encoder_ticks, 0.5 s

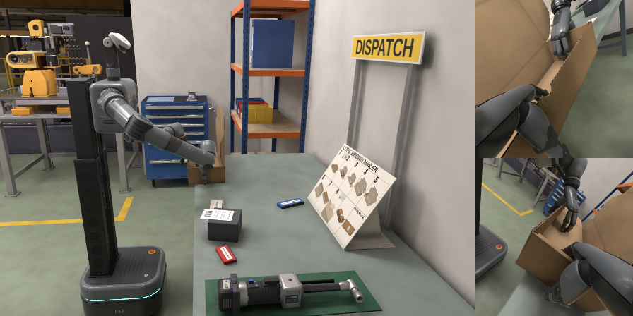R joints 47 67 -75 82 -54 51 88, 495 -201 870, 0 0 -100, -2 100 0, 38, tips 17 25 124, 26 79 125, 6 80 125, -15 78 121. L joints -7 19 -42 124 2 -69 15, 415 39 868, 0 -3 -100, -86 51 -1, 96, tips 17 13 122, 29 -106 123, 6 -106 124, -18 -107 121. Torso joints 726. Base. Camera 497 -1813 1522, 10 94 -31, 100 -10 1
2579,2813,1193,2986,1433,2630,3054,38,17,25,124,26,79,125,6,80,125,-15,78,121,1964,2269,1576,3460,2070,1267,2222,96,17,13,122,29,-106,123,6,-106,124,-18,-107,121,726,0,0,2048

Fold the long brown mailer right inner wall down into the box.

2581,2825,1197,2989,1437,2640,3053,33,17,30,124,27,79,125,6,80,124,-15,78,121,1974,2264,1578,3439,2090,1236,2223,88,16,13,122,29,-106,123,6,-89,127,-18,-107,121,725,0,0,2048
